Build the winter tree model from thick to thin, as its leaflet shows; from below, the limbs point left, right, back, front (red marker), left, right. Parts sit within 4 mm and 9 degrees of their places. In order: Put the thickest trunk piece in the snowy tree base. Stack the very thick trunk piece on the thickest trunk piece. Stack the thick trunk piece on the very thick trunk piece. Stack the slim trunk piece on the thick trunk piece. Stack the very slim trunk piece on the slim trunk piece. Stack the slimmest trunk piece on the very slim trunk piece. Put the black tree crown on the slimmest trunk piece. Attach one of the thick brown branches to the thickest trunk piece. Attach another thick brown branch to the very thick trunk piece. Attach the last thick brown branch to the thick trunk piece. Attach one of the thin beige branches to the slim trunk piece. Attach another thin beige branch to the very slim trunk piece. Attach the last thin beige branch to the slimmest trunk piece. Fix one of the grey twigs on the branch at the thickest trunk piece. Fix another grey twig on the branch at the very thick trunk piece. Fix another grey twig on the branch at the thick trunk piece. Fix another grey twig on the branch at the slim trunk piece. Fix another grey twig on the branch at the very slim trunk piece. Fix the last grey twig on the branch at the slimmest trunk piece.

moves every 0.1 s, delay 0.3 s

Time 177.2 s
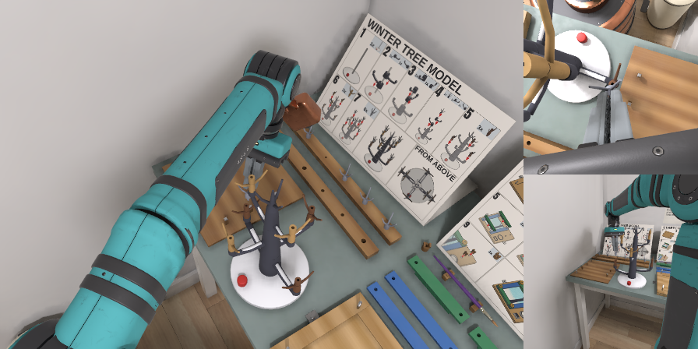C554 R494692378482593467414501550003

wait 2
R500500499501501500500
R500502499
R500504499501502500500
R500506499
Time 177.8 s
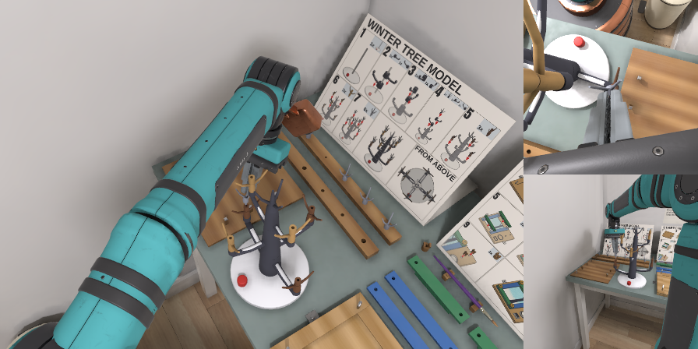C554 R494693377481592467415501553003

R500507499
R499507499
R499506499
R499506499
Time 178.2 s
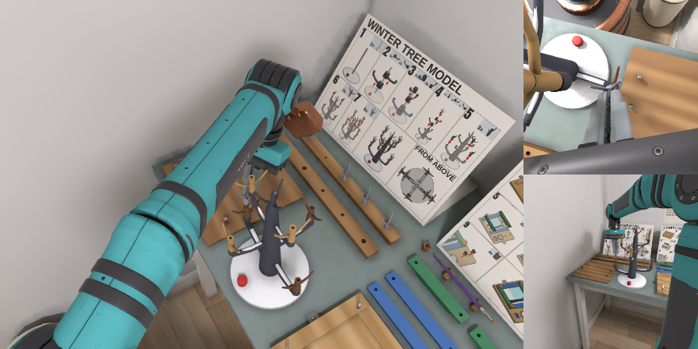C554 R494695377480593468416500554003

R499505499
hold
R499501499
hold
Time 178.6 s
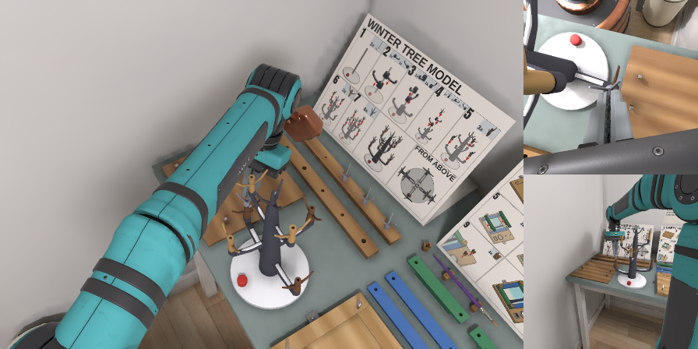C554 R494697377480593468416500554003

hold
R499499499500500500515
hold
hold
hold
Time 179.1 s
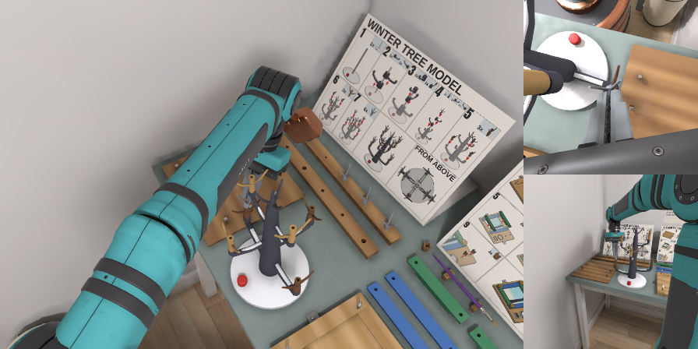C554 R494698377480593468416500554003

R501498502
R506495509
R510494517500502500500
R512495522500507500500
R512499528501515499500
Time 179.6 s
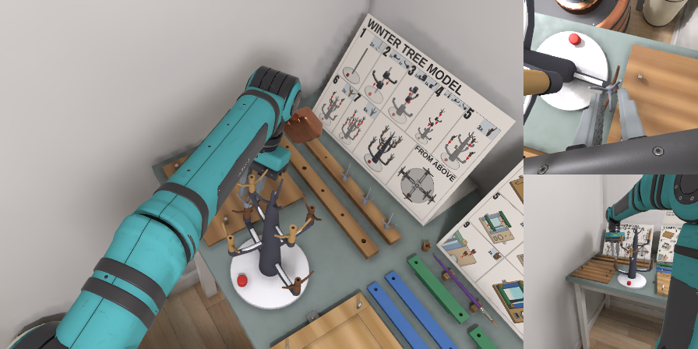C554 R494698377480593468416500554018

R512503538502526499500
R513508547502535498500
R516512555502542498500
R519514559502546498500
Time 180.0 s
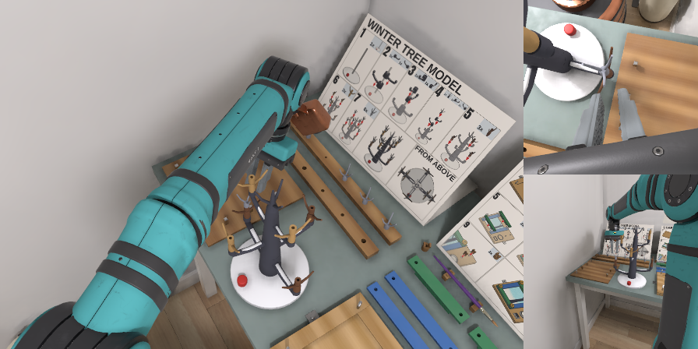C554 R498697384478593470420500560018

R520515562502548498500
R520514563501549497500
R521514564501549497500
R522513563501549497500
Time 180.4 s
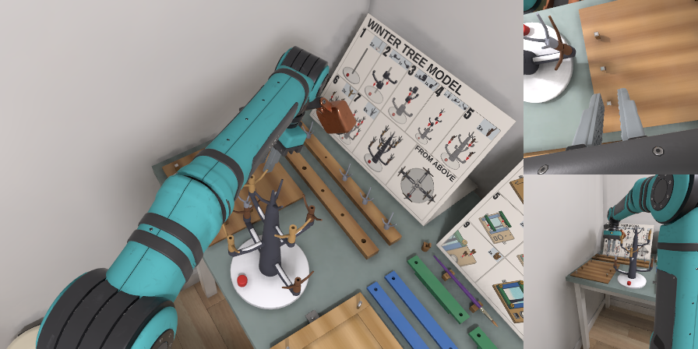C554 R503701400470594483452501588018

R523513562501549497500
R524514561500549497500
R524515560500549497500
R523516559499548497500
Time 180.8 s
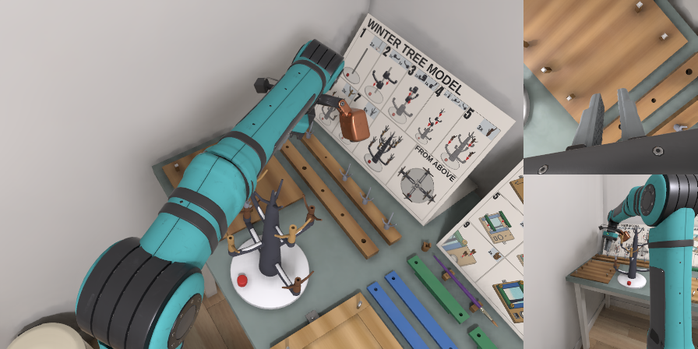C554 R510705421469595501505501600018

R521516556499546498500
R518513550499541498500
R514509538500532498500
R509505525500522498500
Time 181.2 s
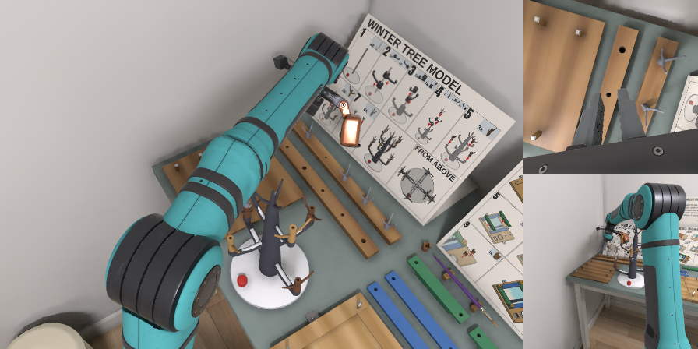C554 R518711440476596515556501583018

R505501513
hold
hold
hold
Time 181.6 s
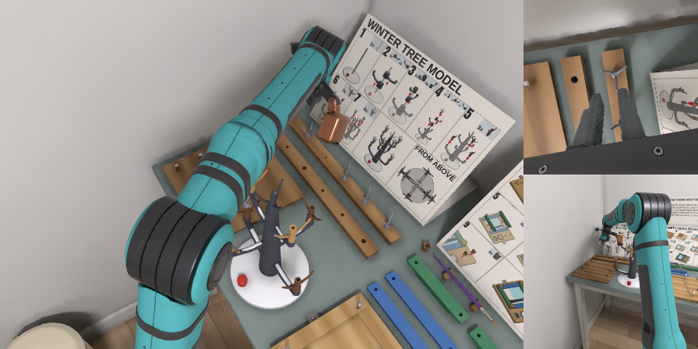C554 R524715454485597521584501554018

hold
R497507500
R496516501
R495523502
R496522503
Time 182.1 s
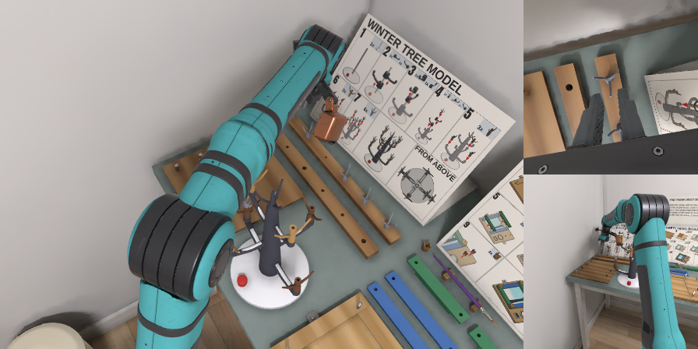C554 R524715456487597522586500551018

R497515502
hold
hold
R499499499500501500482
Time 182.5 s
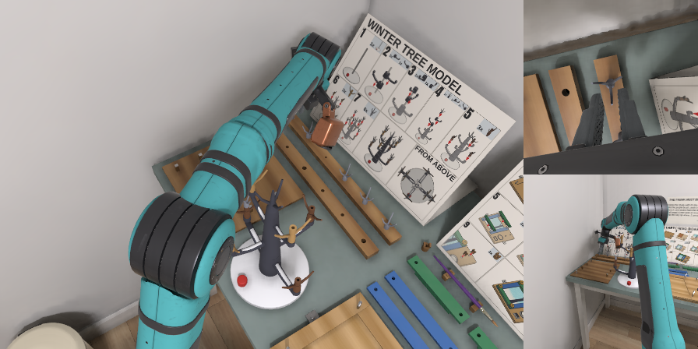C554 R523721457487597522586500551018

hold
hold
hold
hold
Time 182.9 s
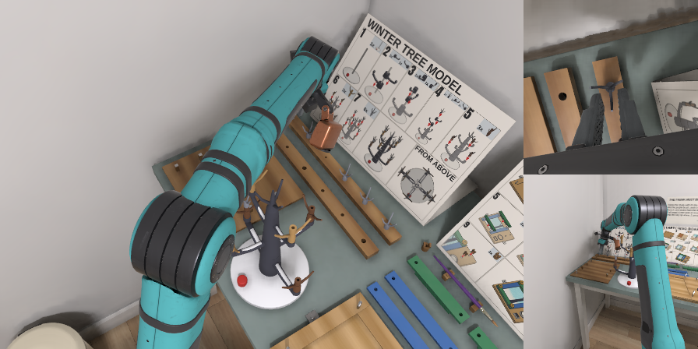C554 R523723457487597522586500551018

hold
R499490499
R498482499
R498476496
R498475491
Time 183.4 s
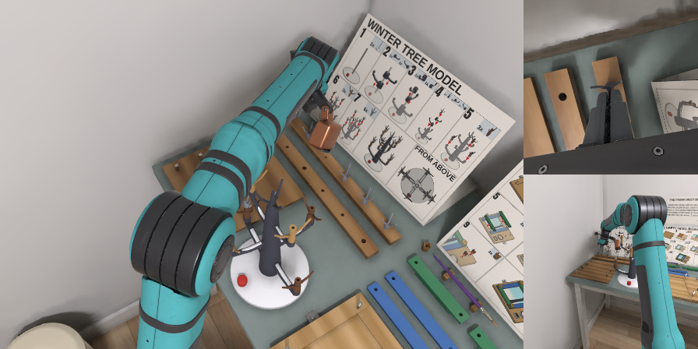C554 R523723457487597522587500550003

R499470477501500501500
R502465462
R505460446501500502500
R508458436500499502500
